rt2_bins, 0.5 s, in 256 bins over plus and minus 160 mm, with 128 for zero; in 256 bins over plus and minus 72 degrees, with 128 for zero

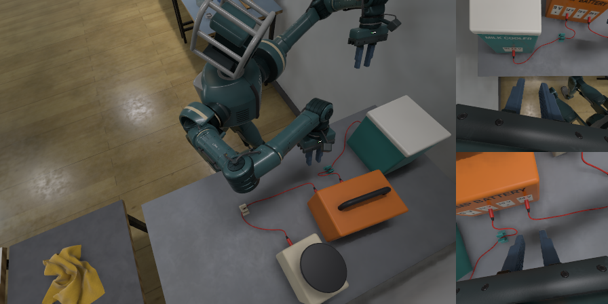R 447 -68 1000, 29 -19 -94, -55 -84 0, 26. L 402 299 1140, 32 -27 -91, -65 -76 0, 26. Base. Camera 471 -513 1745, -34 34 -88, 78 62 -6

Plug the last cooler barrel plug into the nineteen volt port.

1 128 128 128 128 128 128 195 128 128 128 128 128 128 196 128 128 128
